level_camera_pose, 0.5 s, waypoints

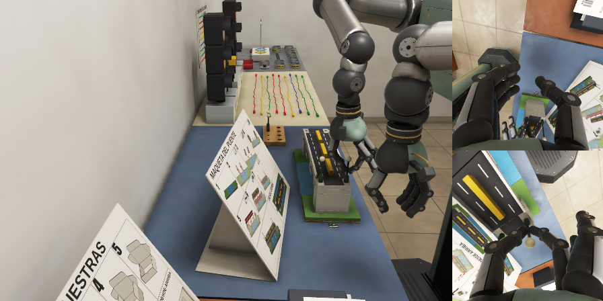R 309 480 892, 8 100 -3, 84 -8 -54, 0, tips 0 -9 145, 23 84 142, 0 9 147, -23 84 142. L 328 434 641, 6 100 0, -100 6 -2, 25, tips 0 22 145, 23 -21 147, 0 -21 147, -23 -21 147. Base. Camera 636, -1 43 90, 100 3 0
R577620473508600497584492446000t500500500i500500500m500500500r500500500 L582608410506600500400506498025t500500500i500500500m500500500r500500500 B500500500

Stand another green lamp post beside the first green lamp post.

R577621473508600497584492446000t500509496i500496502m500485493r500495502 L582608410506600500400506498026t500501500i500500501
